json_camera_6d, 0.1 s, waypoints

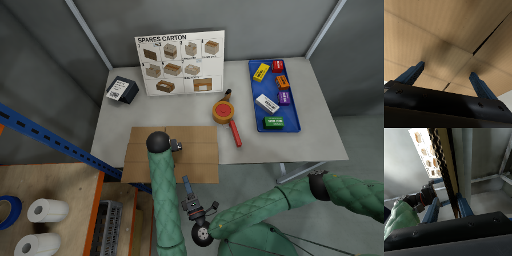R -26 222 794, -32 -84 44, 6 45 89, 41. L -113 104 868, 3 24 97, -98 20 -2, 110. Base. Camera 845, -6 -44 -90
{"right": {"position": [-0.026, 0.222, 0.794], "rotation": [0.944, -0.316, 0.090, 0.065, 0.446, 0.893], "gripper": 0.041}, "left": {"position": [-0.113, 0.104, 0.868], "rotation": [0.200, 0.951, -0.237, -0.979, 0.201, -0.023], "gripper": 0.110}, "base": [0.000, 0.000, 0.000]}

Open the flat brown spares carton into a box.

{"right": {"position": [-0.027, 0.220, 0.791], "rotation": [0.942, -0.321, 0.097, 0.061, 0.450, 0.891], "gripper": 0.040}, "left": {"position": [-0.113, 0.108, 0.873], "rotation": [0.198, 0.950, -0.239, -0.979, 0.201, -0.012], "gripper": 0.110}, "base": [0.000, 0.000, 0.000]}
